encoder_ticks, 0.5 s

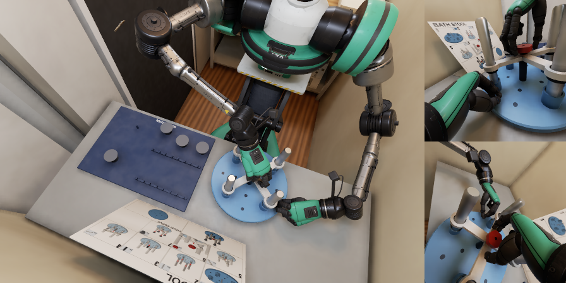R joints 101 25 -108 106 70 -41 36, 439 82 132, -1 2 -100, 56 83 1, 58, tips 15 10 124, 24 83 126, 6 83 125, -10 40 65, -21 39 59. L joints 15 41 -12 88 99 -64 -40, 473 202 38, -13 -55 -83, -74 61 -29, 0, tips 16 -44 123, 23 -51 125, 6 -48 123, -10 -43 56, -22 -42 51. Torso joints 277. Base. Camera 715 36 804, -42 -17 -89, -43 90 2
3196,2336,824,3256,2842,1583,2460,58,15,10,124,24,83,126,6,83,125,-10,40,65,-21,39,59,2220,2513,1911,3053,3169,1324,1595,0,16,-44,123,23,-51,125,6,-48,123,-10,-43,56,-22,-42,51,277,0,0,2048

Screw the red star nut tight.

3042,2305,1004,3046,3278,1433,1567,58,15,11,124,24,83,126,6,84,125,-10,40,66,-21,39,60,2220,2510,1907,3043,3167,1323,1591,0,18,-60,116,21,-42,121,5,-42,121,-10,-42,56,-21,-41,51,277,0,0,2048
